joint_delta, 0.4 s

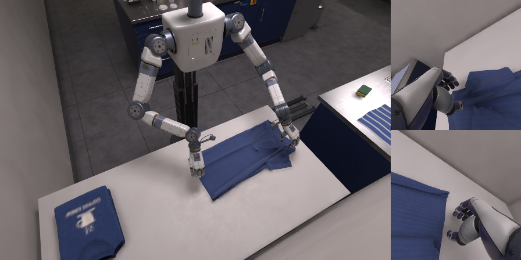R joints 23 36 -50 94 5 -65 68, 552 -235 93, 3 -1 -100, 96 -29 4, 39, tips 15 20 125, 21 74 125, 4 74 125, -12 75 122, -28 76 109. L joints 30 33 -39 74 15 -54 49, 642 311 103, 4 0 -100, -96 -29 -4, 39, tips 15 -20 125, 21 -74 125, 4 -74 125, -13 -74 122, -28 -77 109. Torso joints 889. Base. Camera 996 -490 1183, -52 27 -81, 46 89 0

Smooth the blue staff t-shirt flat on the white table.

R563490490464542545424501t499501500i500499500m500500500r500500500l500500500 L522518492518537527435501t500499500i500500500m500500500r500501500l500501500 B500500500
